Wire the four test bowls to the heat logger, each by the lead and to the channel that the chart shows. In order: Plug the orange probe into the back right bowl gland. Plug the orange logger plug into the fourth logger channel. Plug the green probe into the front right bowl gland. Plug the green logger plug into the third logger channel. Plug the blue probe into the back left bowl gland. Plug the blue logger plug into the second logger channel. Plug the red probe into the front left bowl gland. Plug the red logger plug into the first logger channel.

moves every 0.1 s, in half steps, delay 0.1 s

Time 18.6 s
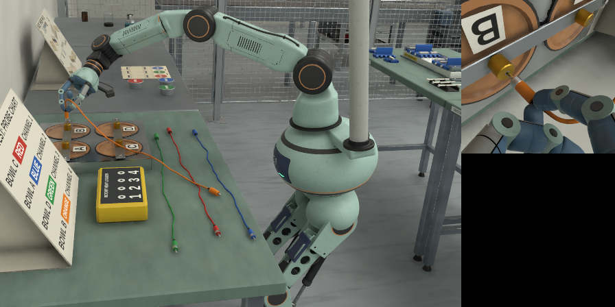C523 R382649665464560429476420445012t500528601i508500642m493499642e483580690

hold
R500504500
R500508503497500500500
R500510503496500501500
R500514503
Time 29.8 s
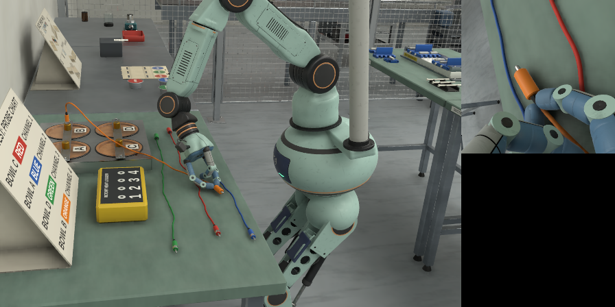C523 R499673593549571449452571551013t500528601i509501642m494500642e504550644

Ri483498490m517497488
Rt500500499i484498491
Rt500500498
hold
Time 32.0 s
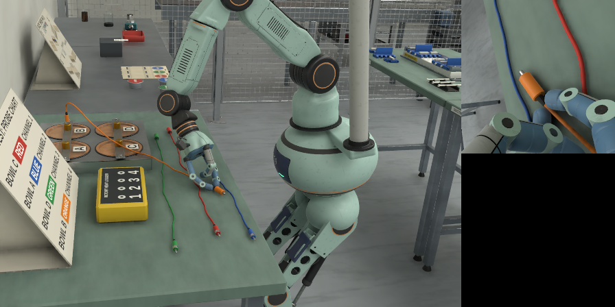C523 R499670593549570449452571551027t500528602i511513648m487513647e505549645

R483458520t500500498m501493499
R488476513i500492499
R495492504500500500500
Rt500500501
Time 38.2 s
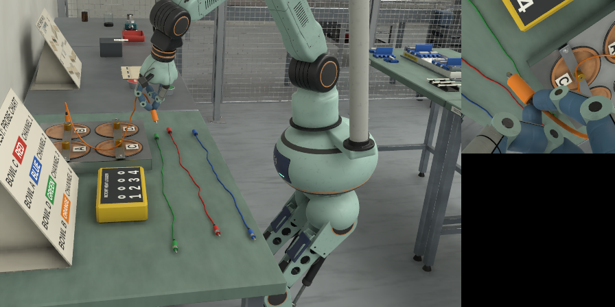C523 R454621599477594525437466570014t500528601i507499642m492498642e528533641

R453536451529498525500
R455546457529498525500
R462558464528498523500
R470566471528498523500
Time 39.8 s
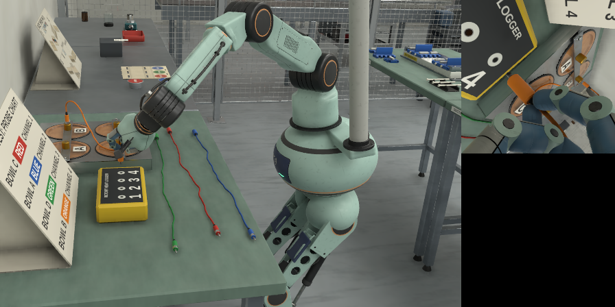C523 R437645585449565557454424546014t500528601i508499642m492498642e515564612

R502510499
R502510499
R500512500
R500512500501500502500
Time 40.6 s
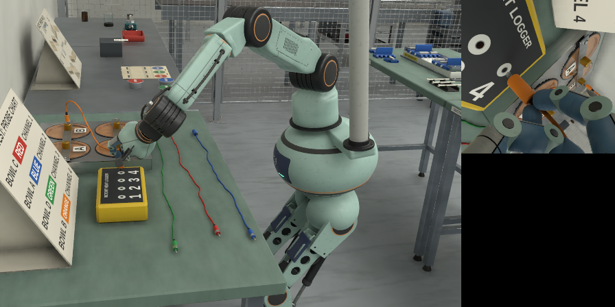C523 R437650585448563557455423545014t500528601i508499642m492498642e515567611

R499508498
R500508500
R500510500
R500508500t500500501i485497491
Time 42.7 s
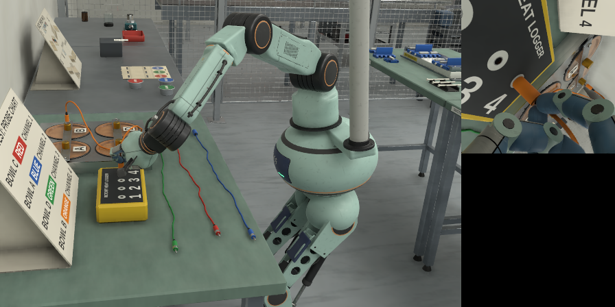C523 R439655584445559559459419543013t500528603i506504643m493504643e515571608

R497520503i485492490m515493490
R495514504
R495508507
R494504508
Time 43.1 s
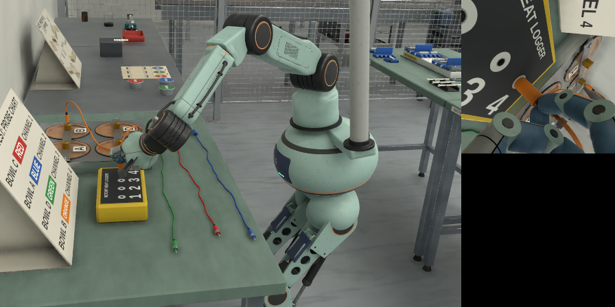C523 R439655583445559559459419543014t500528601i506505643m493505643e515572608

R494502508
R494502505
Rt500500502
hold
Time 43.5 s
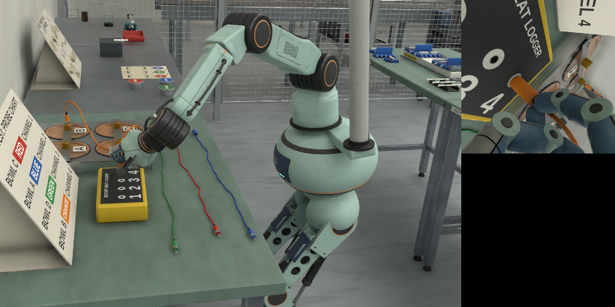C523 R438654584445559559459420543012t500528601i506501642m493501642e515571608

Rt500500499i485496491m515497491
Ri489497494m511498494
Ri511506502m491505500
Ri509505500m492505499
R500504503t500500501i509505499m491505499
Ri510506502m491506502
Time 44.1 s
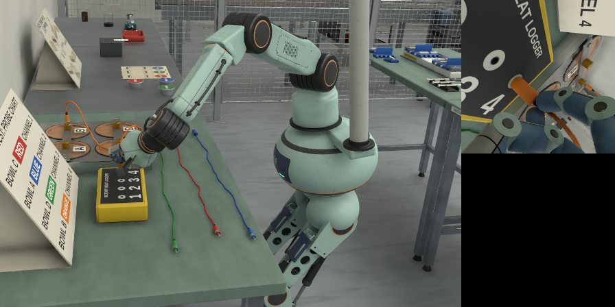C523 R438655584445560559459420543018t500528600i511504642m489504641e515571608

Rt500500502i504504504m497503504
R500500500i500502504m501501504
Ri498500503m504500503
Ri497499501m503500502
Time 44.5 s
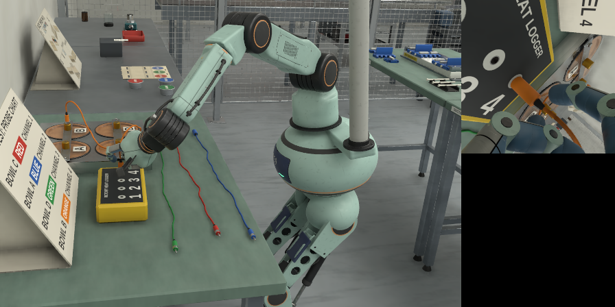C523 R438655585445560559459420543030t500528602i518509645m482508644e515571608

hold
hold
R505484493499500498500
R512466487495502497500
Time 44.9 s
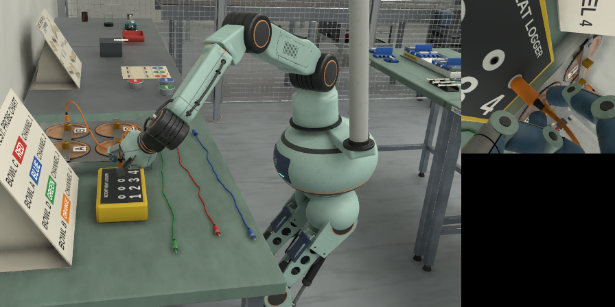C523 R438654584446560559458420543026t500528602i515508646m485508646e515571608

R517454480482504492500
R519450479473506487500
R519448479469508485500
R519450476469508482500
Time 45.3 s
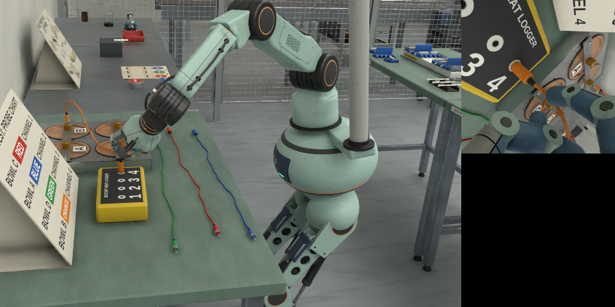C523 R441646581451569553456428553026t500528602i515508646m485508646e517563611

R521452472469510482500
R522452468467510483500
R524456466467508483500
R525460465467508483500
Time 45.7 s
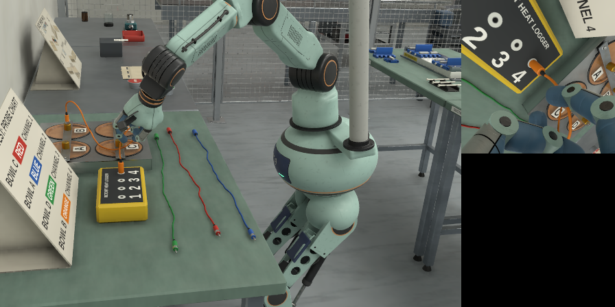C523 R447635573465587535452451573026t500528603i515508646m485508646e519555617

R527466464467508483500
R527472461467510483500
R530478458466510482500
R532484457466508482500
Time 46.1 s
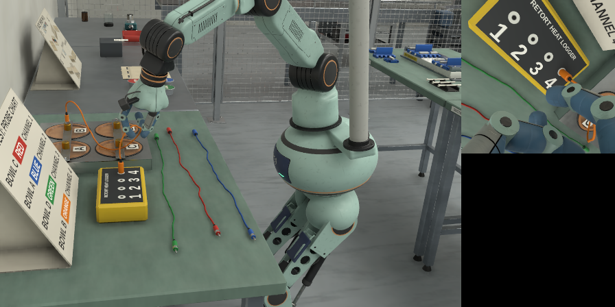C523 R453628564478596514453477585026t500528602i515508646m485508646e521549621

R532492457467508483500
R532498454467508483500
R532508454469508482500
R532516457469508482500
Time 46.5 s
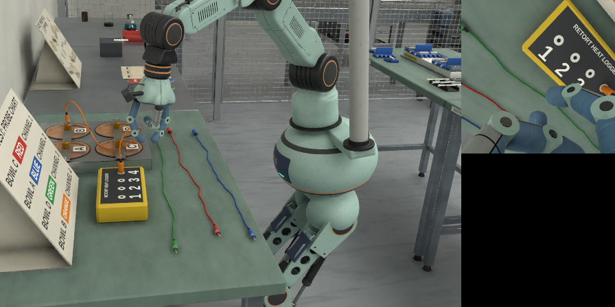C523 R461626554490599492457503590026t500528603i515508646m485508646e521546624

R531526460467508483500
R528534462466508485500
R525542465466510482500
R524546469466510482500
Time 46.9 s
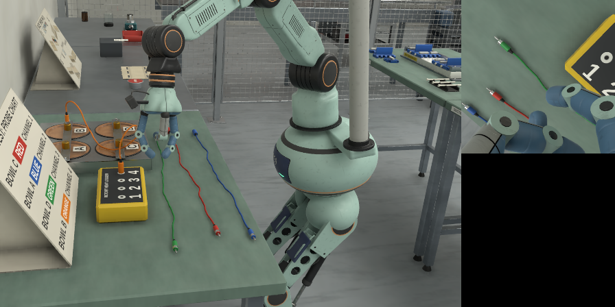C523 R468632544501595468465530589026t500528602i515508646m485508646e521545627

R521550472467508483500
R519552476467508483500
R519554476467508483500
R516554476467508483500
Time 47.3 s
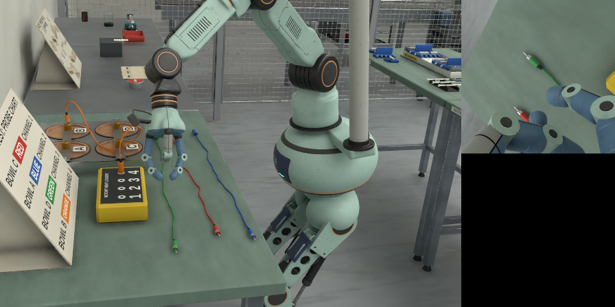C523 R472642538510584447476554581026t500528603i515508646m485508646e519546627

R513550478470508486500
R511546482475506490500
R510542484
R505534485496502498500
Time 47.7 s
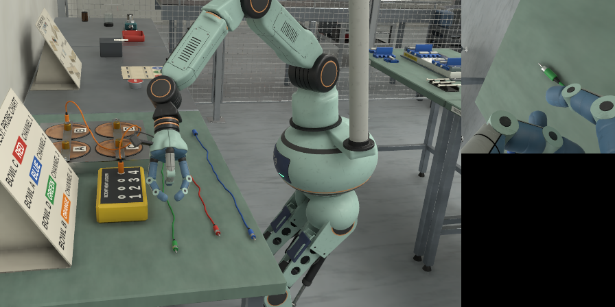C523 R475651533513572432486569571026t500528602i515508646m485508646e514551626

R505522490
hold
hold
hold
R502510490
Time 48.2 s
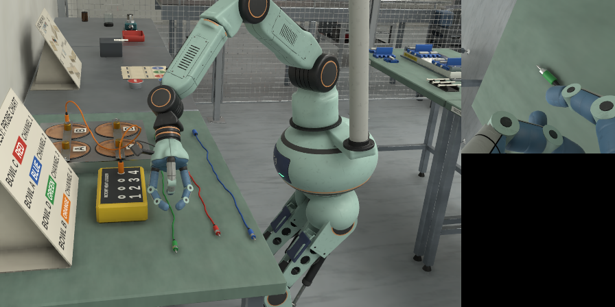C523 R476656531513571431487571570026t500528602i515508646m485508646e513554624

R504522480
R507538471
R507548468
R505546475
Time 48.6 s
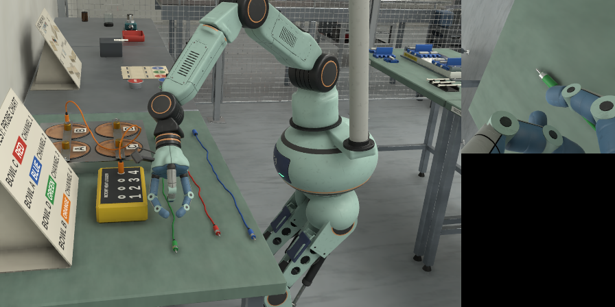C523 R477660527514571431487571570026t500528603i515508646m485508646e512558620

R504538486
R500528494
R500522497
R500516500
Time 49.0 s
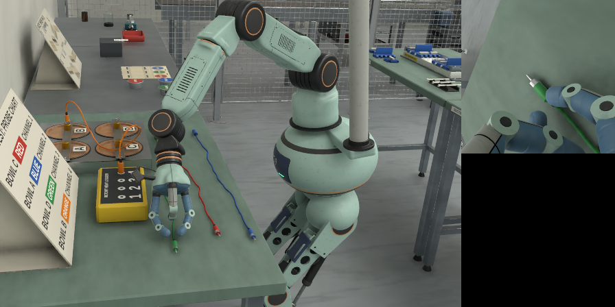C523 R478669524514571431487571570026t500528602i515508646m485508646e511565616

R500510500
R500510500
R500510500
hold
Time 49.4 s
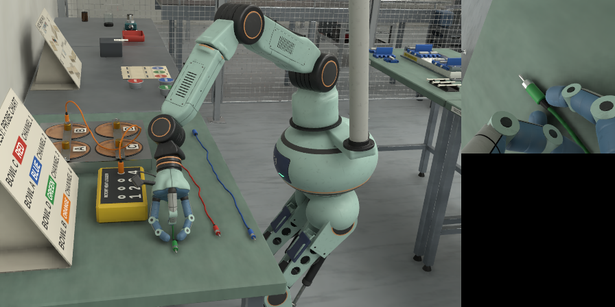C523 R478672524513571431487571570026t500528603i515508646m485508646e510567616

hold
Ri501501501m500501501
Rm500502501
hold
R500506500m500503501
R500510500
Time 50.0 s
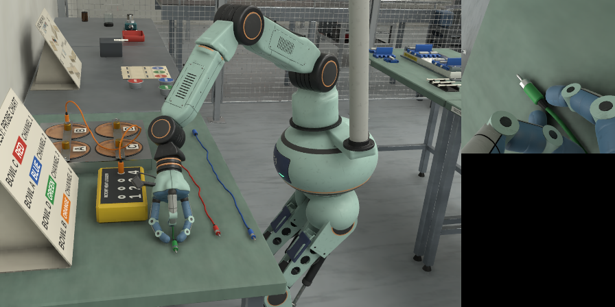C523 R478672524513571431487571570026t500528603i515508647m485508647e510567616

Ri501502501m499504501
Ri501504502m499506501
Ri501506502m499509501
hold
Ri491496499m509496499
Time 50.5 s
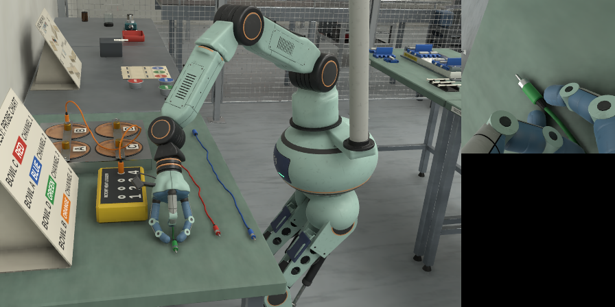C523 R478672524513571430487571569025t500528602i514507646m485507646e510567616

Ri482491489m517491491
hold
Ri488494491
Ri490499495m510499495
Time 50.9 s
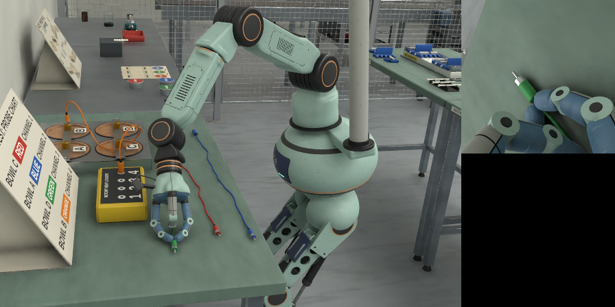C523 R478674524513571431487571570013t500528602i507500642m492500643e509568615

Rm510501496
Rt500500499i490501496
Rt500500498
Ri490499495
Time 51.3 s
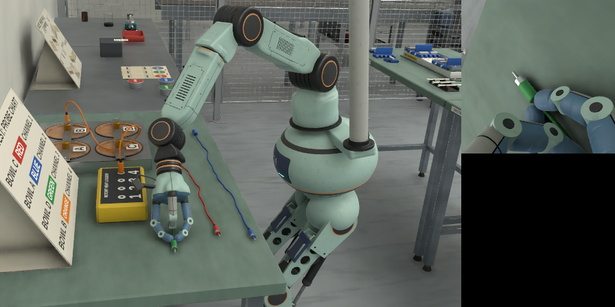C523 R478673524513571431487571570014t500528602i507501643m492501643e509568615

Rm510499495
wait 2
Rt500500502i483495488m518494488
Ri482494488
Ri483495488
Rm517497489
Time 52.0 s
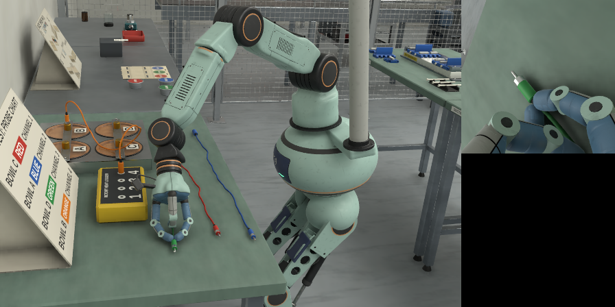C523 R478673524513571431487571570013t500528602i507499642m492499642e509568615

Rt500500499i483499490m517498490
Rt500500498i484499491
hold
hold
hold
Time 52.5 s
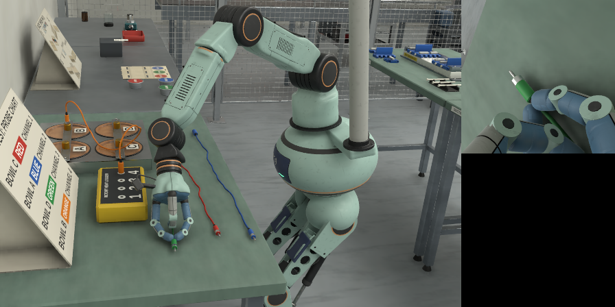C523 R478673524513571431487571570013t500528601i507498642m492498642e509568615

R500490503
R500476506
R498458513504498502500
R496442520511494507500
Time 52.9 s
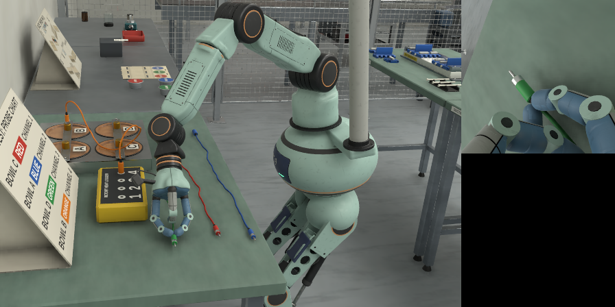C523 R478670525513571431486570570013t500528601i507498642m492498642e510566616

R494420526516492510500
R492406533520492511500
R487400537525490513500
R484398540525490513500
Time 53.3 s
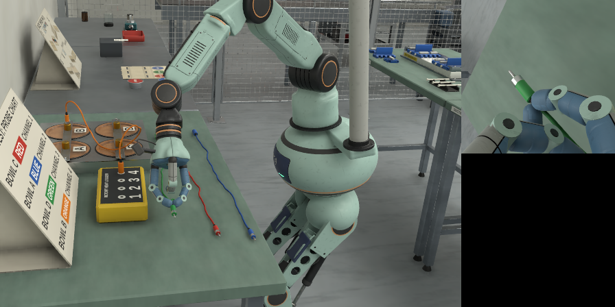C523 R476655530512578439479562575013t500528601i507498642m492498642e515554622

R481406548525490513500
R478416561525490513500
R472430574525490513500
R465446585525490513500
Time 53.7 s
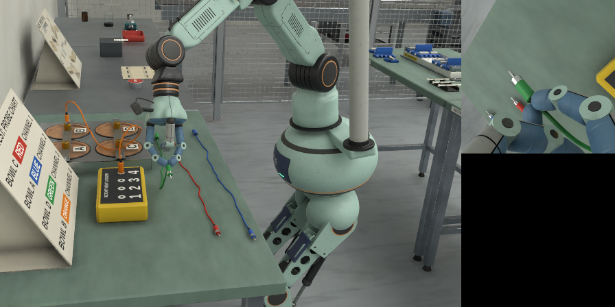C523 R471633543506589456466544583013t500528601i507498642m492498642e521543629

R463460592525490513500
R461470596525490513500
R461478599525490513500
R461484599527490513500
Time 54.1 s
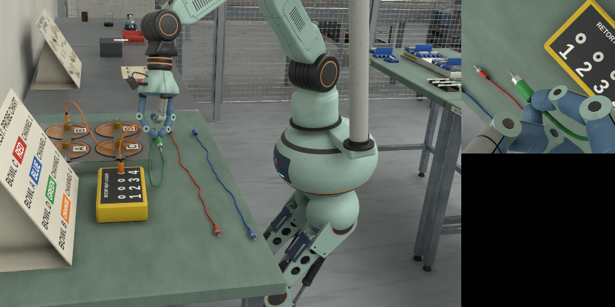C523 R463625563500596471456526586013t500528601i507498642m492498642e523537637

R461488599527490513500
R460492598525490513500
R460494600525490513500
R461498602525490513500
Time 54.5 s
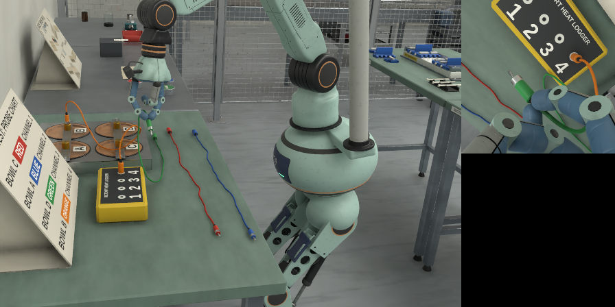C523 R454622585491599488448505585013t500528601i507498642m492498642e525533643

R461500599525490513500
R460502600525490513500
R460502600523492515500
R460502600524492516500
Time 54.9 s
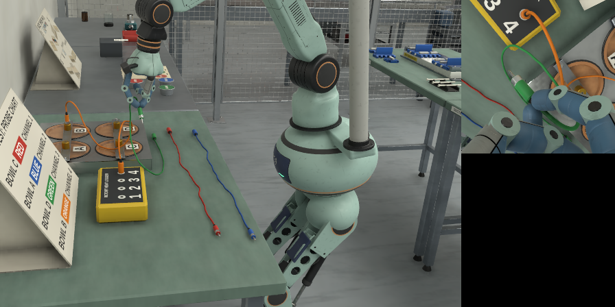C523 R445622607482598504443486581013t500528601i507498642m492498642e526531649

R462504601526490515500
R462506601525490513500
R461506602525490513500
R460508600525490513500
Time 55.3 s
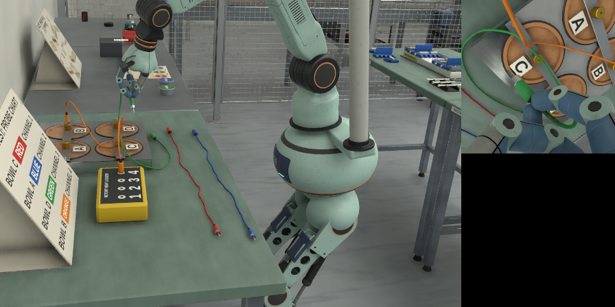C523 R437622629471594518440467573013t500528601i507498642m492498642e527529654

R460510600526490515500
R460510600526490515500
R461514599523490515500
R463522598523492515500
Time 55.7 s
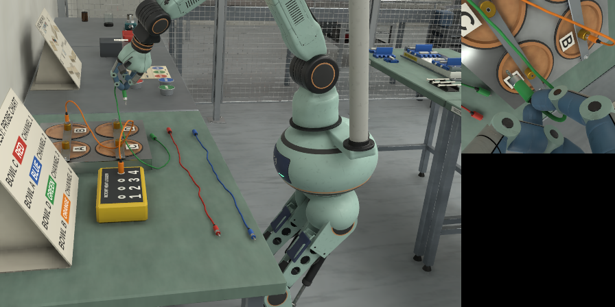C523 R427624651460586532439449560013t500528601i507498642m492498642e526529657

R464540594526492515500
R468556580525490513500
R477568556520492511500
R486568533513494510500
